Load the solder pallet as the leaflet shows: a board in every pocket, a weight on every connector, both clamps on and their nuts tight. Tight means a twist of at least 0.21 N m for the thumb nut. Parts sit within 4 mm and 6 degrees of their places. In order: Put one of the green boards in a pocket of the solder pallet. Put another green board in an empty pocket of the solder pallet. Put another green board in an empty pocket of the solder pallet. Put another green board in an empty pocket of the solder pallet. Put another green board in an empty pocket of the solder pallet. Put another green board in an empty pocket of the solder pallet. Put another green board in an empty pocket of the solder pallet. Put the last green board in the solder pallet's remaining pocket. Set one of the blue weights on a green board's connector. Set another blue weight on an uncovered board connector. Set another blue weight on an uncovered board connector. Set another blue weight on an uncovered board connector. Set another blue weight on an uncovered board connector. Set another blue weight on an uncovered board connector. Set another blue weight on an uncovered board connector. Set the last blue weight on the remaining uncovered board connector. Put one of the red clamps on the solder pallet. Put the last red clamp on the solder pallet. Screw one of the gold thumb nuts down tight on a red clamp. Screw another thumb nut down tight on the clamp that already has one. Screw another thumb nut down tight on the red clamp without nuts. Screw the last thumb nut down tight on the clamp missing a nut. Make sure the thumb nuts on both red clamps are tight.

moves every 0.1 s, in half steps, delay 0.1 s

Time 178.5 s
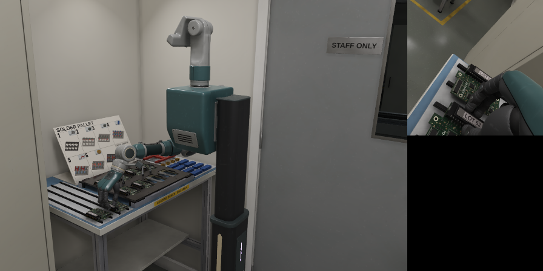C515 R408656569500600499442499418016t515531625i524562625m506562626r490540563l479539557e485612641

R505454511r500500497l500500498
R515452528
R525458549r500501497l500500498
R534472569
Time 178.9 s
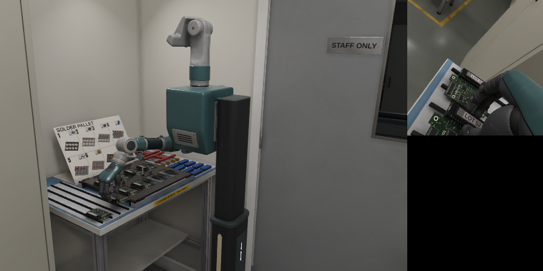C515 R410647572499600499442499418016t515531625i524562625m506562626r490540559l479540554e486609645

R539486583t501518494l500501498
R542496588
R542500588r499501499l500501499
R544502589
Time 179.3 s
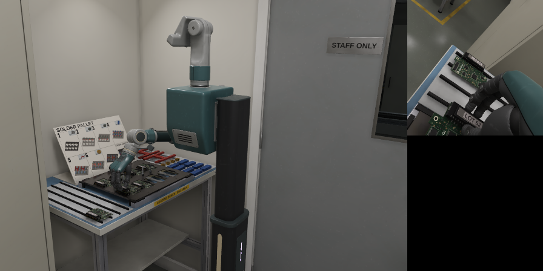C515 R418643590499600499442499418016t515531625i524562625m506562626r490541557l478540552e498604656

R542502590
R542504590502498499500r500502499l500501499
R544504589
R544504589
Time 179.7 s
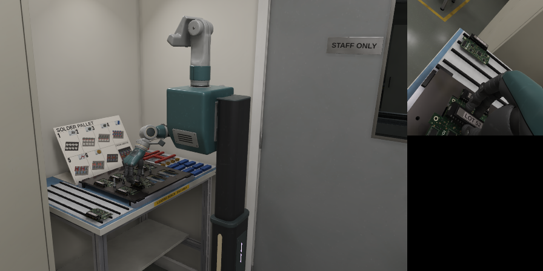C515 R427644610499600499443499418016t515531625i524562625m506562626r490542556l478541551e514597664

R541504589
R539512583
R534518572
R523522547
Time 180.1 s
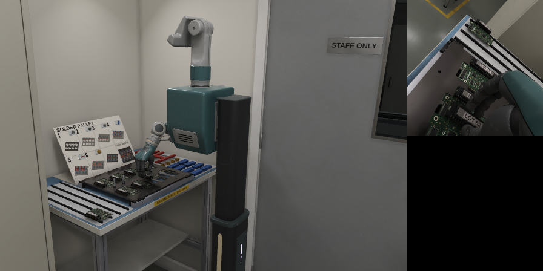C515 R436645629499600499443499418016t515531625i524562625m506562626r490543556l478542551e527590668

R513522522
R505514507
R502504499
Rm499489495
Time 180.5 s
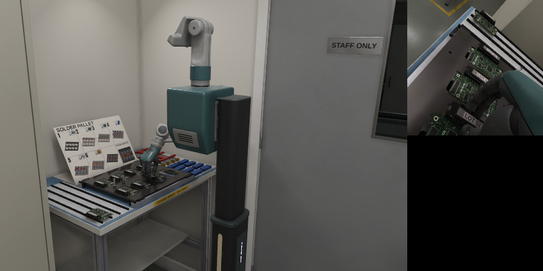C515 R439650637499600499443499418016t515531625i524562625m506562626r490543556l478542551e531589668

hold
R500500497500498500500
R500506497501496502500
R502510496501496502500
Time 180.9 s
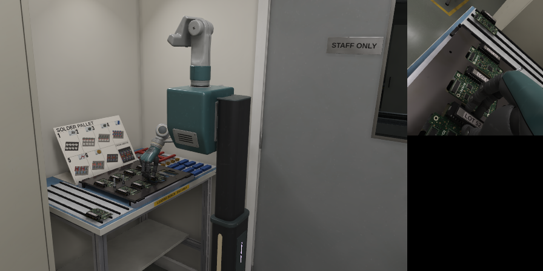C515 R439650637499600499443499418016t515531625i524562625m506561625r490543556l478542551e531589668

R502512496
R499510496
hold
R500500497
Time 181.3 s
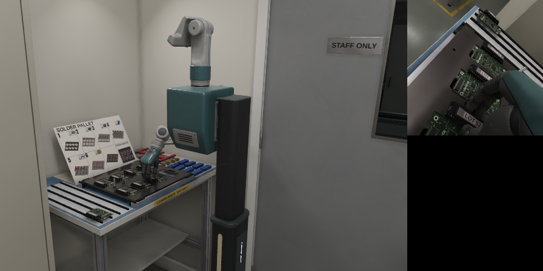C515 R439652636498600500445499417016t515531625i524562625m506561625r490543556l478542551e530590668

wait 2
R500500497t500514496i499494498m500492496
R500502497t500505499i500498499m500497499
Rt500499500i500501500m500501500
R500500497t500499500i500501500m500501500
Rt500498500i500502500m500502500
R500496497t500498500i500502500m500502500
R500488497t500494500i500505500m500506500r500499501l500499501e502488506
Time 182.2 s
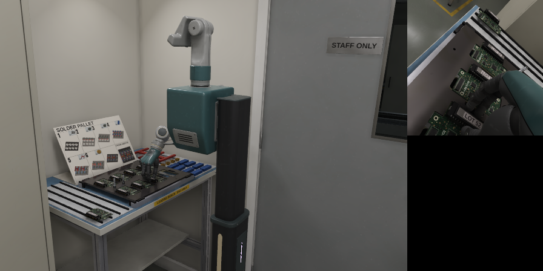C515 R439653636498600500445499417020t515529625i524564625m506564626r490543556l478542551e530590668

R498480494t500492500i500507500m500508500r500499502
R491474480t500495500r500498506l501498505
R482472461r500499504l501499503
R469478436r500499506l501499506
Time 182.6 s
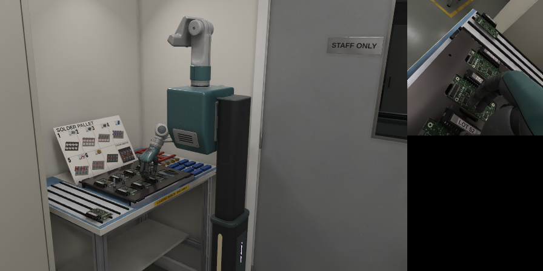C515 R438648634498600500445499417034t515522625i524571625m506572626r490541560l478540554e530589668

R460488416500498500500r500499505
R455494405l500499504
R454498403
R454498403r500500501
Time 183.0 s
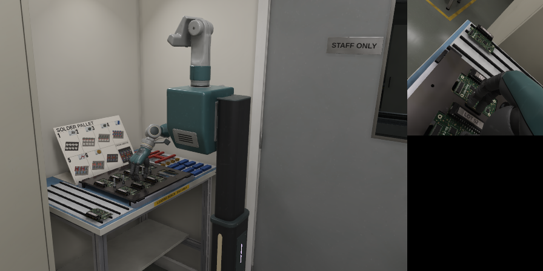C515 R429646616499600500446499416035t515522625i524572625m506572626r490540565l478539559e519594666

R454498403
R454498403
R454498403e423524461
R454498403e423520457
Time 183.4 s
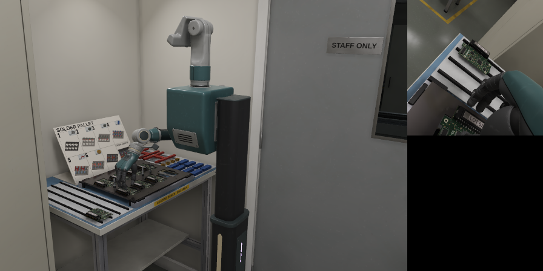C515 R419646596499600500446499416035t515522625i524572625m506572626r490540566l478539560e503602659

R454500403500500500500
R454500403
R454498403
R455498405
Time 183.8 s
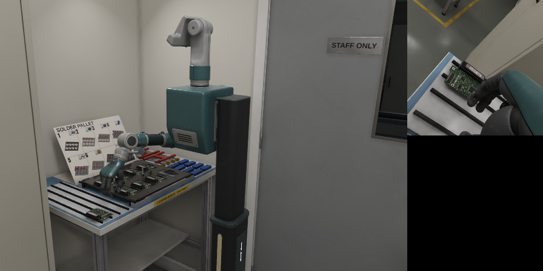C515 R408646575500600500446500416035t515522625i524572625m506572626r490540566l478539560e486606648

R455502405498498501500
R456508411
R461514420500500500500
R474520445
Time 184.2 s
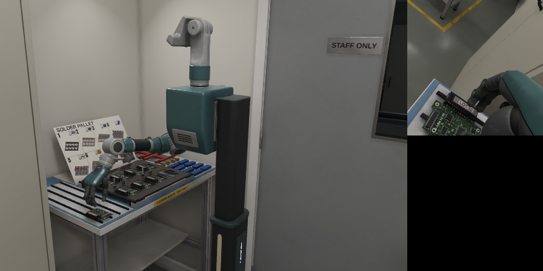C515 R399647555500600499447500415035t515522625i524572625m506572626r490540566l478539560e472608634

R489522471
R499514491
R500504497
hold
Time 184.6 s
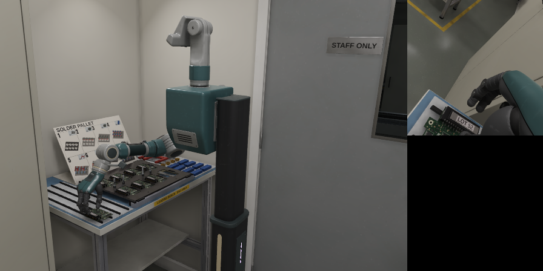C515 R396650550500600500446500416035t515522625i524572625m506572626r490540566l478539560e468610626

hold
R502516499t500506500i500495500m500494500
R502530499500502500500
R502528499t500506500i500495500m500494500
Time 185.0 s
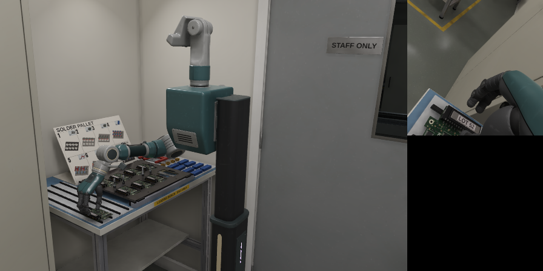C515 R396653550500600500446500416029t515525625i524569625m506569626r490540566l478539560e469610626

R502516499t500505500i500495500m500494500
R502508499t500505500i500495500m500494500
Rt500505500i500495500m500494500
Rt500500499i500494500m500500499
